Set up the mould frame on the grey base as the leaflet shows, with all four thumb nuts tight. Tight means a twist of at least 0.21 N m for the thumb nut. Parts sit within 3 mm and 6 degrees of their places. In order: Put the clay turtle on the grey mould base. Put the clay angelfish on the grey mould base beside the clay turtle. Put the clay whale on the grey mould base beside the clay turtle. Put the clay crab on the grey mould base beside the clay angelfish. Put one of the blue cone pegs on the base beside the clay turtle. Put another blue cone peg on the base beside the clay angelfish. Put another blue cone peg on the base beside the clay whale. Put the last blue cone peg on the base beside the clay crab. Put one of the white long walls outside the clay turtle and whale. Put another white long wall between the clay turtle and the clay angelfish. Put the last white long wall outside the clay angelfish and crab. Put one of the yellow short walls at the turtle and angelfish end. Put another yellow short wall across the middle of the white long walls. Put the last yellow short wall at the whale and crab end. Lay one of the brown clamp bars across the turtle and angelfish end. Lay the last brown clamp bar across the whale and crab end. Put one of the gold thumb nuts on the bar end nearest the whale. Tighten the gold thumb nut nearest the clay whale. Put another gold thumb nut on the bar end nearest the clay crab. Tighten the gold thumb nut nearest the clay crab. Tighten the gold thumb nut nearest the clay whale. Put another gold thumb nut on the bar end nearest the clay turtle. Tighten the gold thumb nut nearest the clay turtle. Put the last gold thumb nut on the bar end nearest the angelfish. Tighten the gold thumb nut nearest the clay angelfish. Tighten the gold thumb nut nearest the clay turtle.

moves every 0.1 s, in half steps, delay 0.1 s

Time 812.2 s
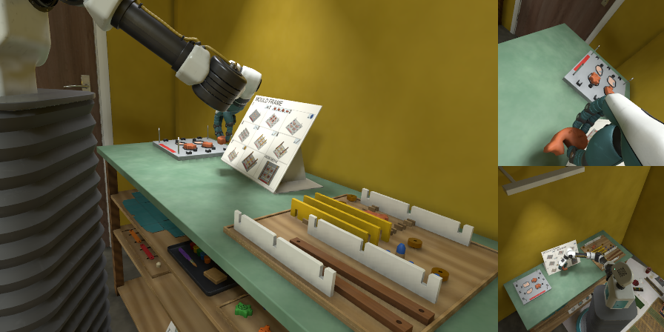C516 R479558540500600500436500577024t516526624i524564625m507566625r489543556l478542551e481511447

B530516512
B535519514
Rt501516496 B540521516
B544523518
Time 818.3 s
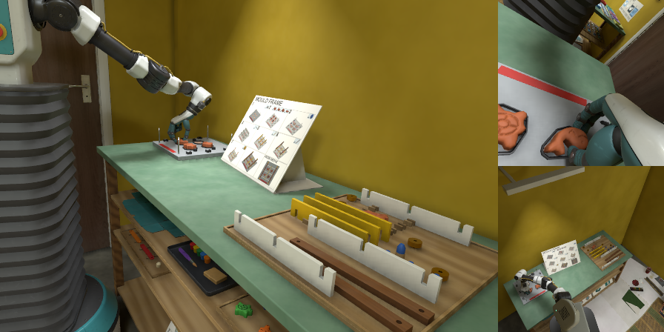C516 R422582626499600499404499473024t516526624i523565625m507566625r489543556l478542551e410511567

hold
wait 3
R499492492
hold
hold
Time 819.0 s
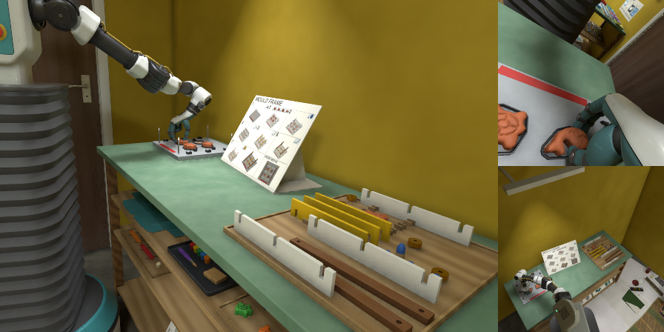C516 R423581626499600499404499473024t516526624i523565625m507566625r489543556l478542551e410511567

hold
Rt500512497i499494498m499495498
Rt500504499i500498499m500498499
Rt500499500i500501500m500501500
Rt500497500i500503500m501503500
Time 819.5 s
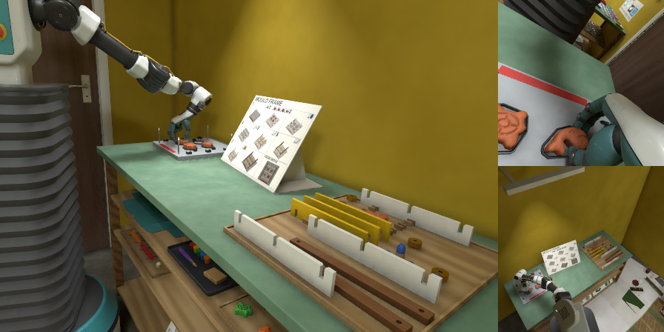C516 R423581626499600499404499473026t516525624i524566625m507567625r489543556l478542551e410511567

Rt500495500i500505500m500505500
Rt500494500i500508500m500507500r500499502l501498504
Rt500497500i500506500m500504500r500498506l500499503
Ri500503500r500499504l501498505
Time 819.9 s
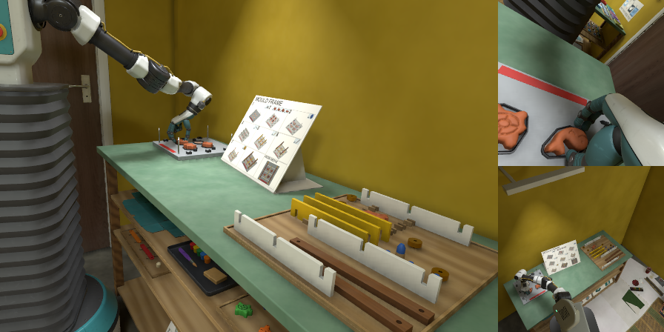C516 R423581626499600499404499473039t515520624i524573625m507574625r490541559l478540554e410511567

R494490491l500500503
R497468492r500500502l500500503
R497444494500502498500m499500500l500500502
R486436502502514498500r500500502
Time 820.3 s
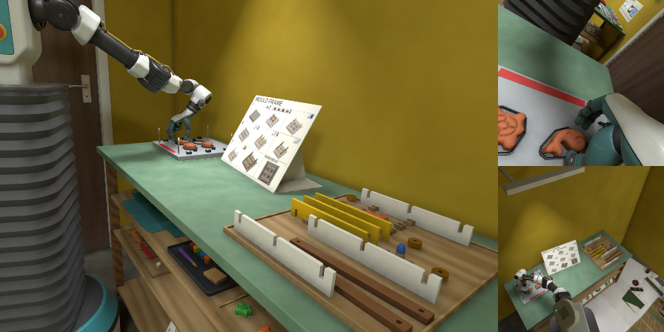C516 R423576626500600499404499473039t515520624i524574625m507574625r490541562l478540557e413509565

R473448510502528500500r500500502l501500501
R466468516500538500500r500500502l501500501
R465482520500542502500
R463492520502542500500r500500501l500499501
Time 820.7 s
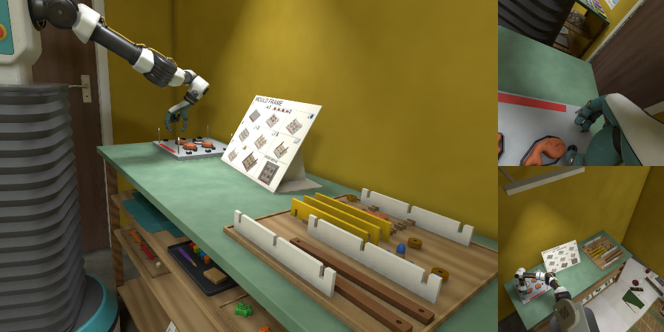C516 R417569630500600499400500495039t515520624i524574625m506574625r490541565l479540559e419505559

R463496520502540500500r500499501
R462496518502540500500
R465496520502540500500
R465496520502540500500r500500501l501500500
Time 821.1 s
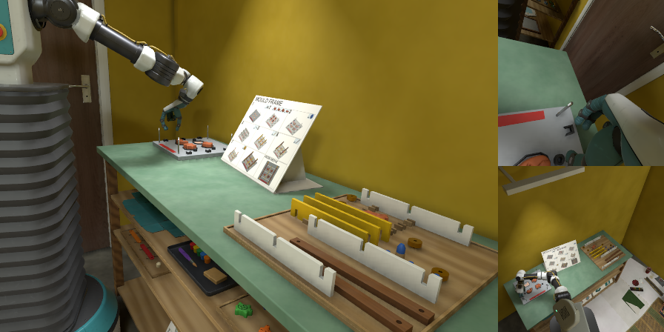C516 R410569635500600499403501523039t515520624i524574625m506574625r490540566l478539559e422503554

R465496520502540500500
R465496520502540500500
R465496520502540500500
R465496520502540500500
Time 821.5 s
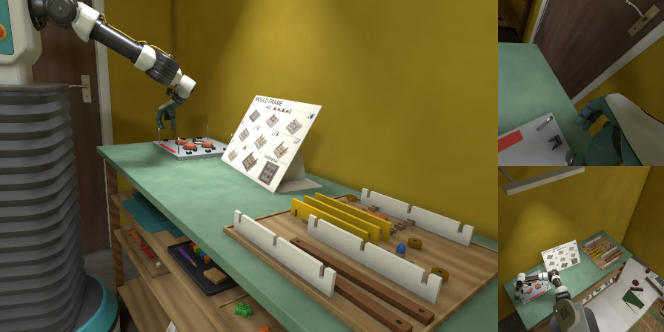C516 R402569641500600499414501551039t515520624i524574625m506574625r490540566l479539559e423504551

R467496520502538500500
R470498515500532500500
R477498510500524500500
R488496504502514500500
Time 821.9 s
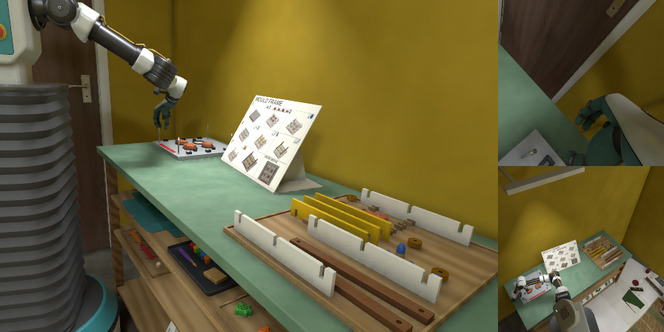C516 R397569645500600499426501567039t515520624i524574625m506574625r490540566l479539559e421508550

hold
hold
R501496494
R501496494500500500500
B499500500
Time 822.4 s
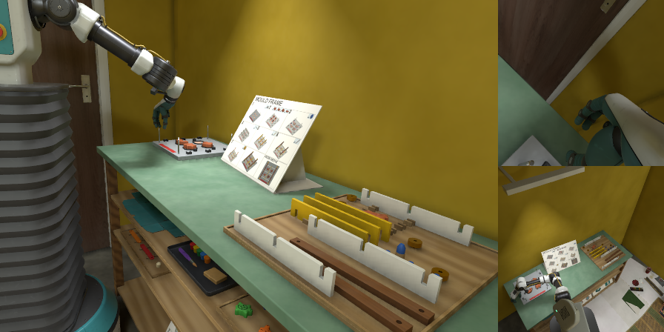C516 R397569645500600500427500568039t515520624i524574625m506574625r490540566l479539559e421508549

B497498499
B494496497
R501496494 B490494496
B486493495
